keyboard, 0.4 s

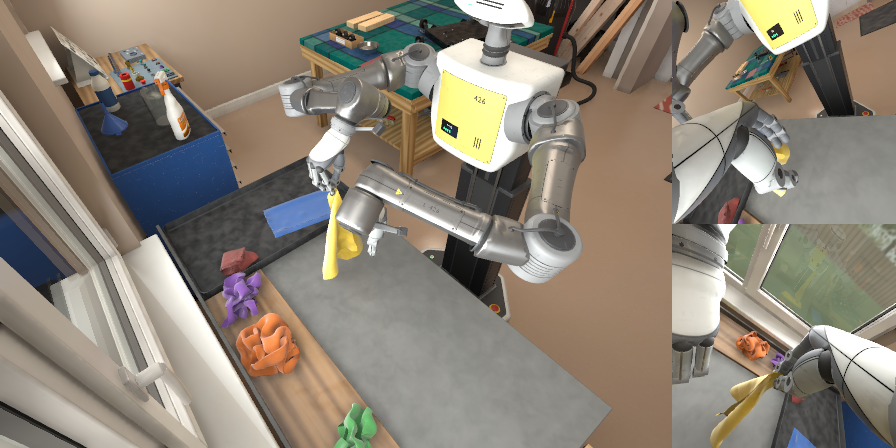R -59 650 763, 0 100 0, -81 0 -59, 0, tips 17 44 135, 27 55 136, 7 53 137, -11 51 131. L 48 730 641, 0 100 0, -24 0 -97, 45, tips 14 -20 134, 24 -82 135, 6 -82 136, -11 -82 131. Base. Camera 1061, -5 72 70, 100 7 0

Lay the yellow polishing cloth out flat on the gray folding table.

L> d15 r33 s18 q8 x1
